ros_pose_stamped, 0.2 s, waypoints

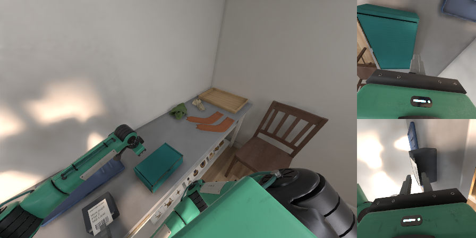R 388 150 84, 96 15 -23, -22 -4 -97, 28. L 614 -93 185, 23 -20 -95, 94 29 17, 0. Base. Camera 129 -45 765, 67 -41 -62, -53 -85 0
right_pose: {position: {x: 0.3883, y: 0.1500, z: 0.0836}, orientation: {x: -0.596, y: 0.507, z: -0.404, w: 0.473}}
right_gripper: {position: 0.0279}
left_pose: {position: {x: 0.6136, y: -0.0932, z: 0.1847}, orientation: {x: 0.596, y: 0.787, z: -0.011, w: 0.157}}
left_gripper: {position: 0.0000}
base: {forward: 0.0000, left: 0.0000, turn_left: 0.000}

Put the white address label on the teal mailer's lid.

right_pose: {position: {x: 0.4011, y: 0.1523, z: 0.0798}, orientation: {x: -0.597, y: 0.507, z: -0.403, w: 0.474}}
left_pose: {position: {x: 0.6133, y: -0.0933, z: 0.1850}, orientation: {x: 0.596, y: 0.787, z: -0.011, w: 0.157}}
left_gripper: {position: 0.0004}
base: {forward: -0.0001, left: 0.0000, turn_left: 0.000}
